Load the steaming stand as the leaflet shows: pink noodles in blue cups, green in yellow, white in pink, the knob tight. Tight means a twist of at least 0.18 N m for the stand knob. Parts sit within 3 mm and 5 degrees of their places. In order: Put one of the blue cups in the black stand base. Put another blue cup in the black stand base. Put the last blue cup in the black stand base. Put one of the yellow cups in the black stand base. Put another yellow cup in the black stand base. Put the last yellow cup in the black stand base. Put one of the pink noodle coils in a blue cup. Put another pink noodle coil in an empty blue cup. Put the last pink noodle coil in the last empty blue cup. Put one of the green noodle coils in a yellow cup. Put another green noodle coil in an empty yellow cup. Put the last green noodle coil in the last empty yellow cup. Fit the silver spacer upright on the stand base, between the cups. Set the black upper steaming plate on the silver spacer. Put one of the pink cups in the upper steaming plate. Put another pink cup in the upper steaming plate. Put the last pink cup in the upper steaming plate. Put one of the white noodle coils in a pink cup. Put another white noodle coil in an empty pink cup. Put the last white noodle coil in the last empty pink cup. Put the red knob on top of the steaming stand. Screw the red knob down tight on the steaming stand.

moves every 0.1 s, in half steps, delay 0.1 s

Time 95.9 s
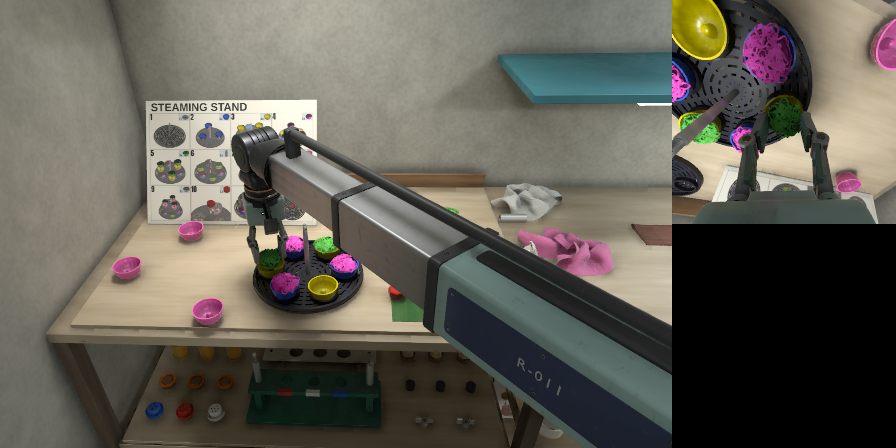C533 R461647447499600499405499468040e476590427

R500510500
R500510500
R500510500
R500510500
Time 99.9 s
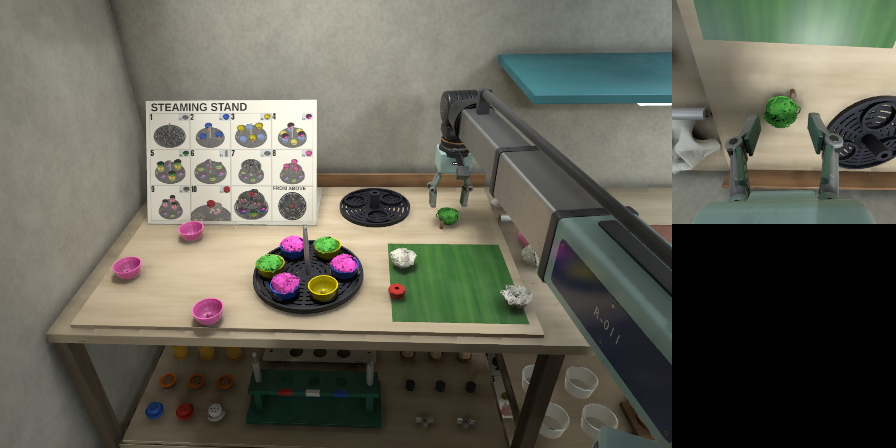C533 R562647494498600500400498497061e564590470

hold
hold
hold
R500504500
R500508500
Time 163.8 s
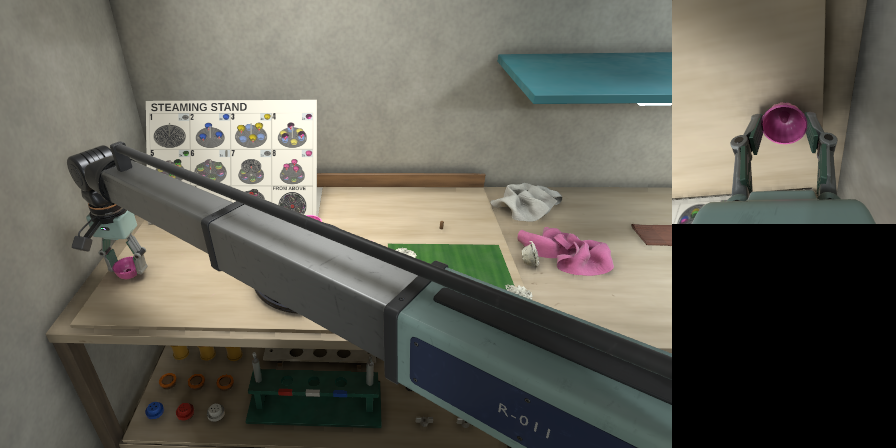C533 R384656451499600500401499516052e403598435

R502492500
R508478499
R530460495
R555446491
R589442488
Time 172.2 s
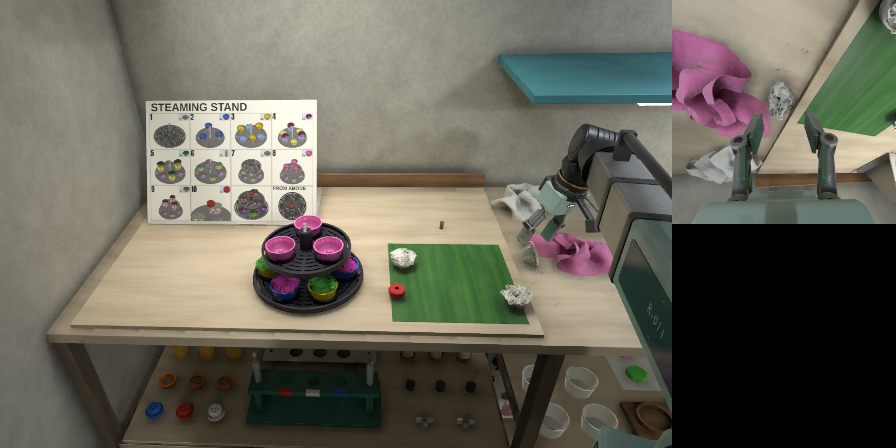C533 R600648458479596517408486464053e607592423

hold
hold
R500492500
R498484500
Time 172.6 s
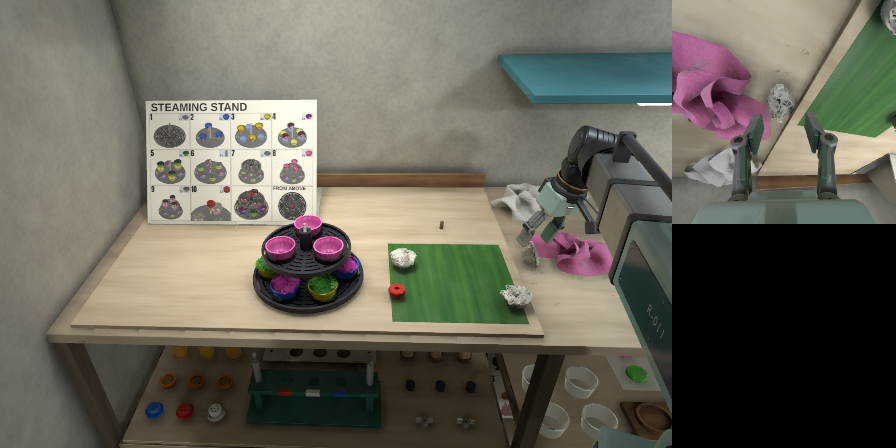C533 R600649457478596517408486464053e607593423

R498486500500498500500
R498494500
R500508502
R500518502500498500500
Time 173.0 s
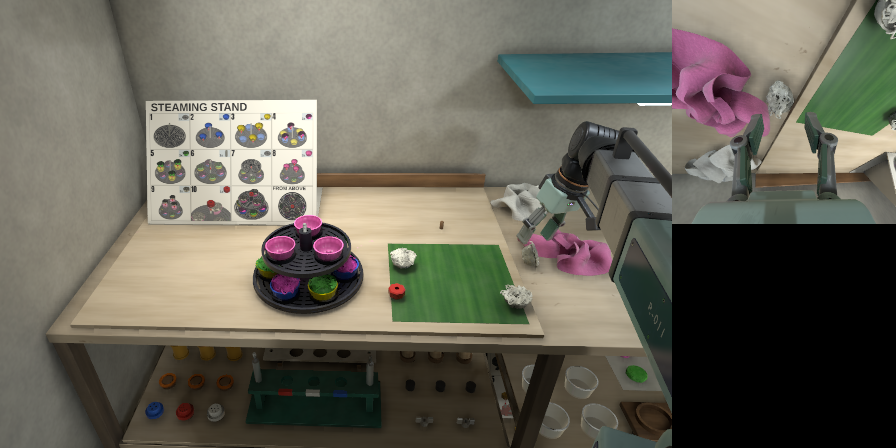C533 R600647457478596517408486463053e607591423

hold
R500510500
hold
hold
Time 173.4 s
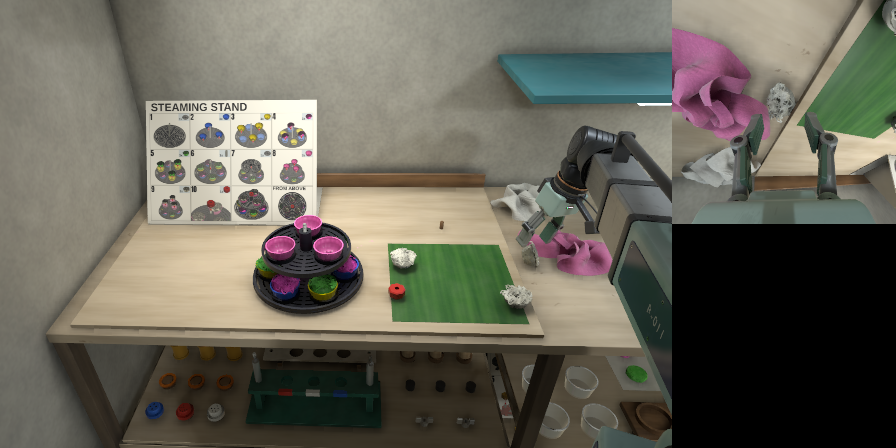C533 R600649458478596517408486462053e607593424

hold
R500498488
R498494474500504498500
R492494447495514495500
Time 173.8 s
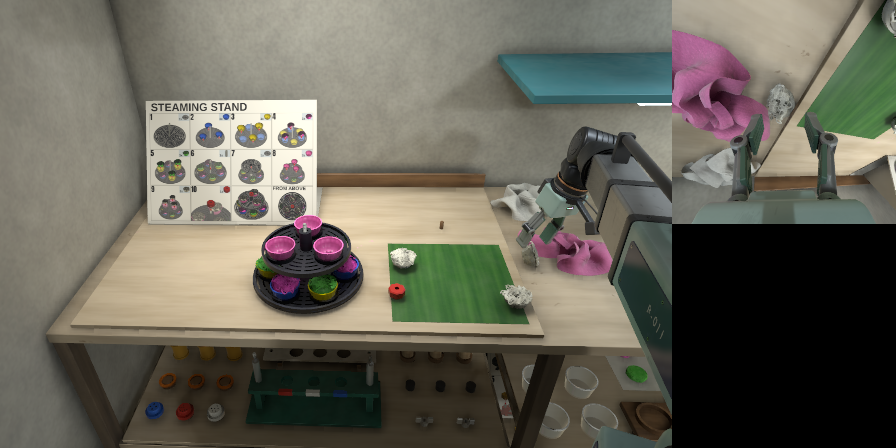C533 R600649457478596517408486462053e607593423

R487494427490526489500
R487498431484540486500
R490500451481548483500
R497502496477554483500
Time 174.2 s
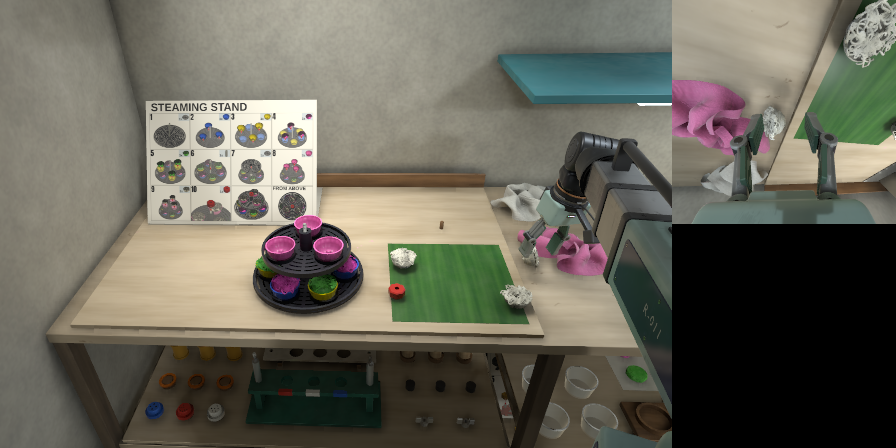C533 R598648446486598514403490479053e602592414

R504502536475554484500
R508504564478546487500
R507508568483534493500
R506512552491520495500
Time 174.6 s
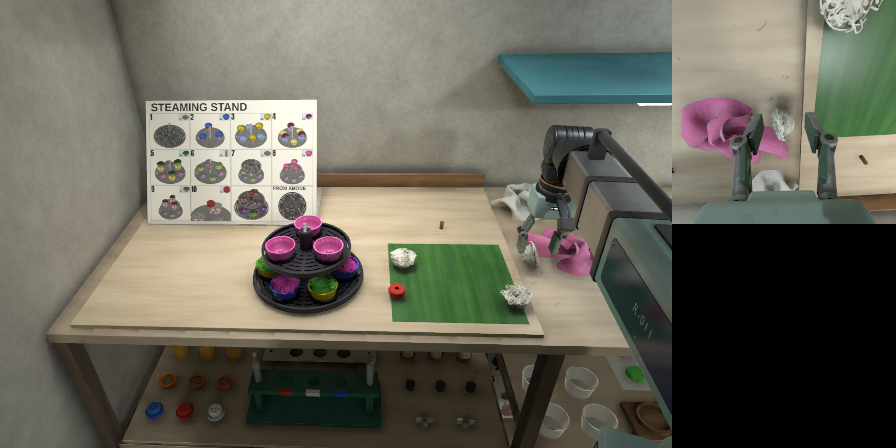C533 R599649452498600503400498509053e596591423

R503514534496510499500
R500516516
R499516506
R498518502
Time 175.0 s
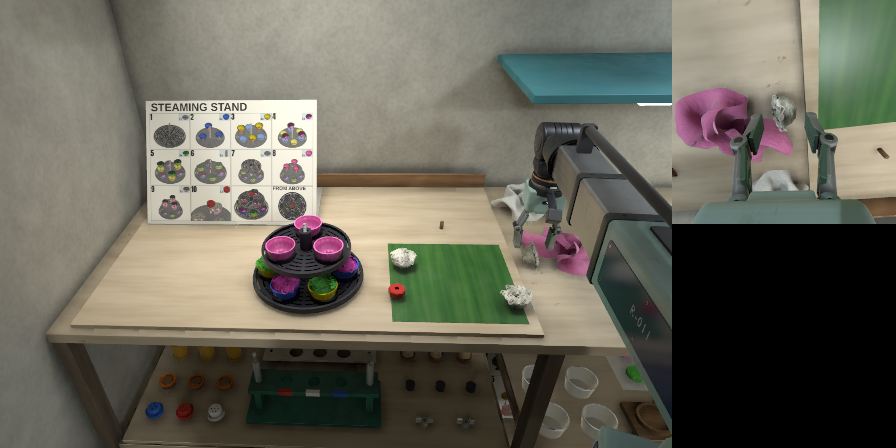C533 R599651457499600500401499515053e596593432

R500520502
R500522500
R502524500
R500522500
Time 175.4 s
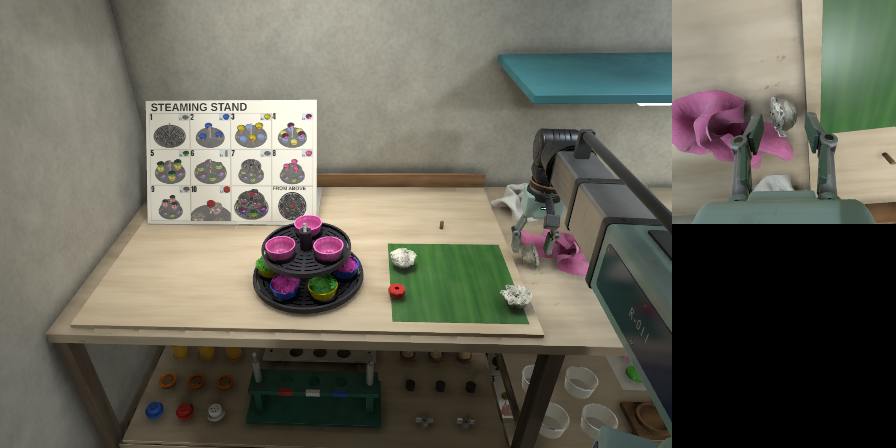C533 R599655457499600500401499515053e596596433

R500518500
R500514500
R500510500
hold
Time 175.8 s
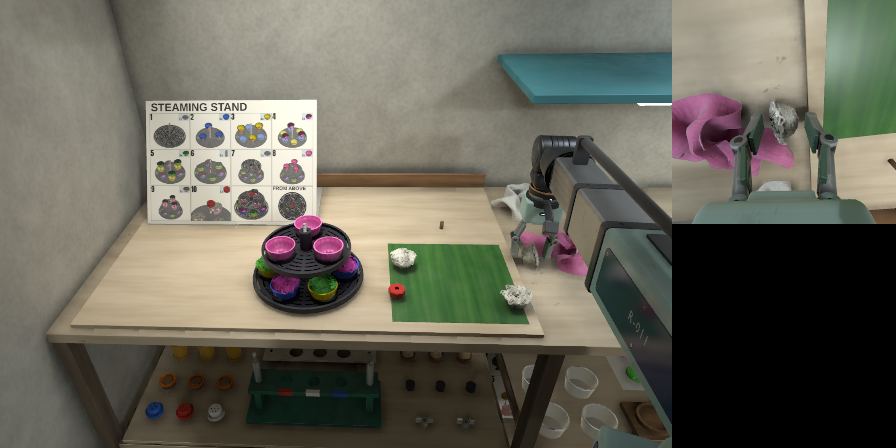C533 R599658457499600500401499515053e596599432

hold
hold
R500500500500500500471
hold
hold
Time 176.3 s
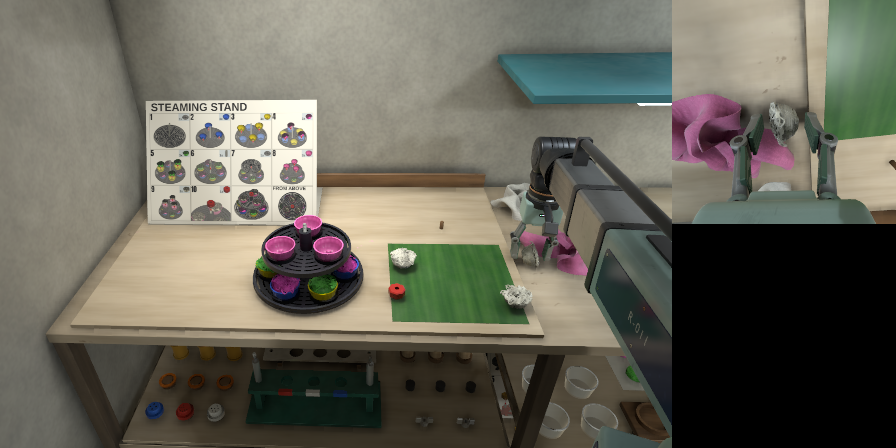C533 R599658457499600500401499515053e596599432

hold
hold
hold
hold
R500494500
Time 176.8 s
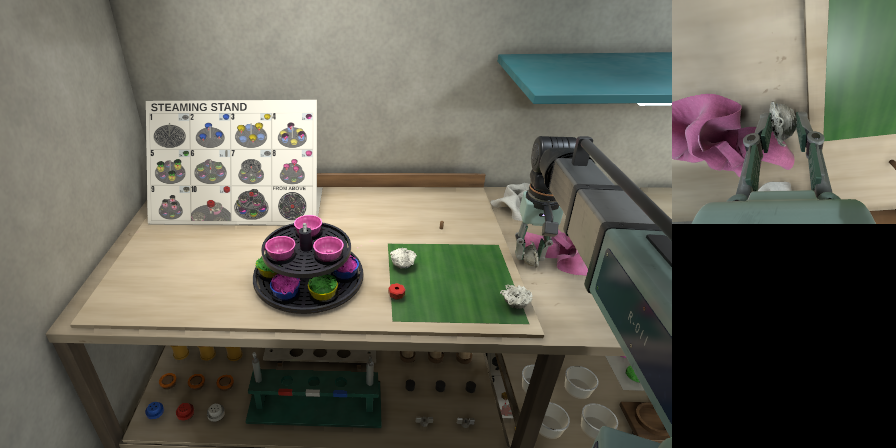C533 R599658457499600500401499515031e596599433

R500484500500500500504
R500474500
R500470502500500500504
R500472502
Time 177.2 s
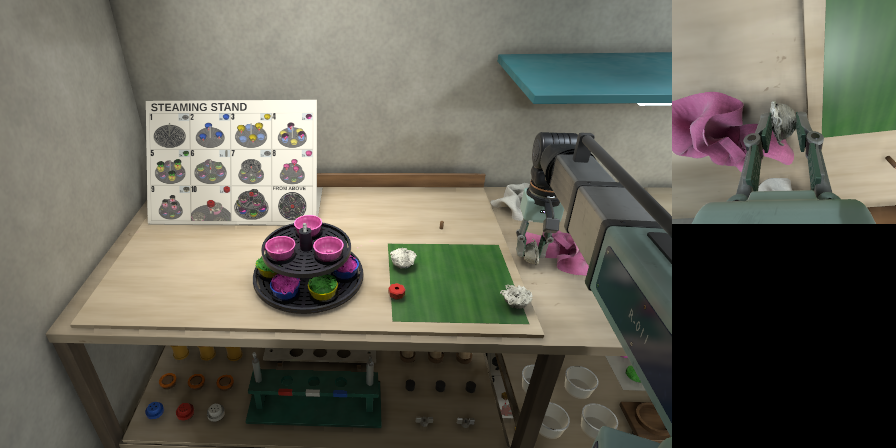C533 R599655457499600500401499515030e596597432

R500478502
R500486500
hold
hold
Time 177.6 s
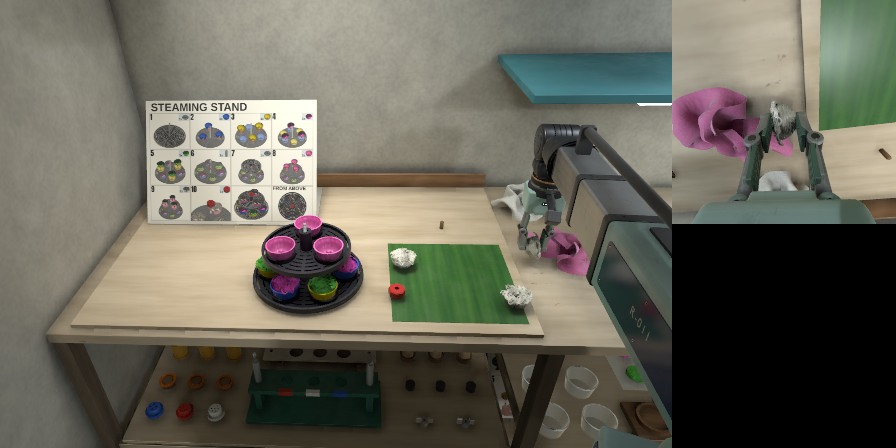C533 R599652458499600500401499515030e596594433

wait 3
R493494495
R484488488
R460484474
R432486464
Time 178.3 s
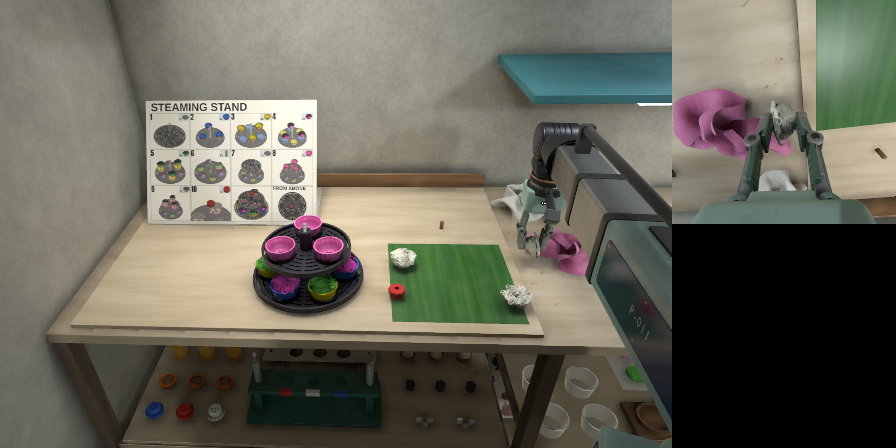C533 R598650457499600500401499515030e595593432

R399492465
R374498473
R370504494
R376508509
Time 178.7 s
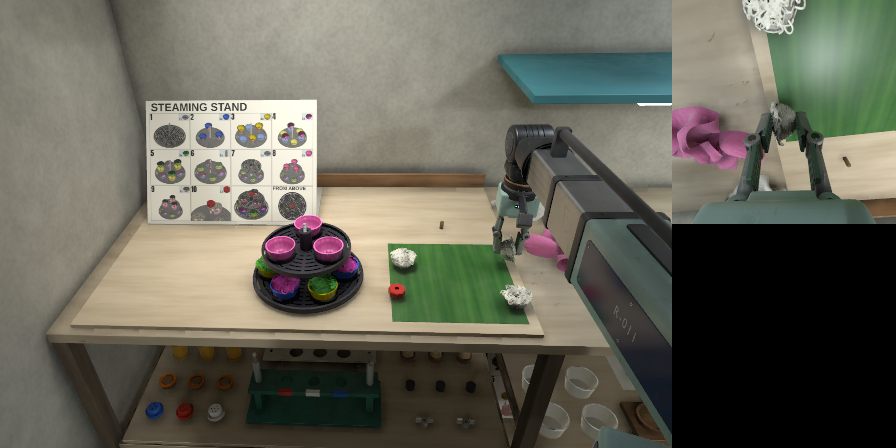C533 R581649451499600500401499515030e583592426

R398510524
R419512529
R447516524
R468518517
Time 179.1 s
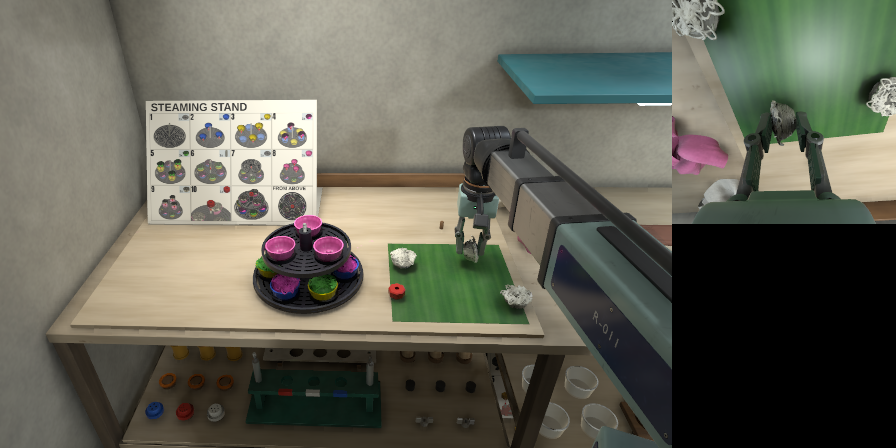C533 R564651455499600500401499515030e567593429

hold
hold
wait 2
R500502500
R500506500
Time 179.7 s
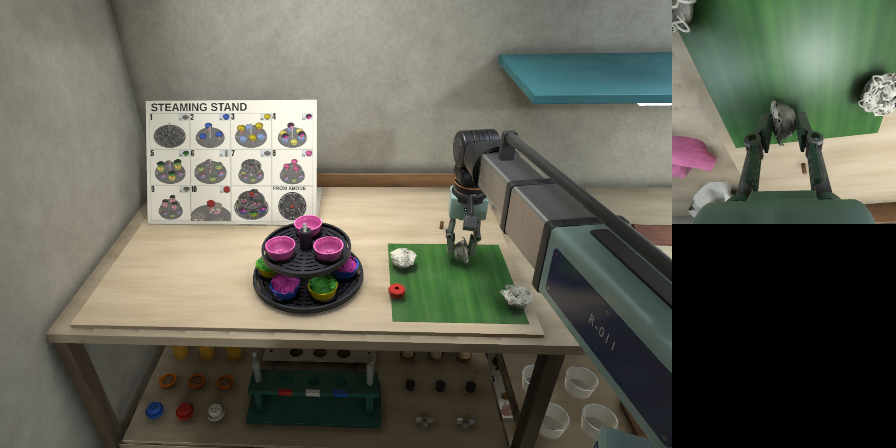C533 R561653456499600500401499515030e564595431

R500510500
R502512500
R502510502
R502510502
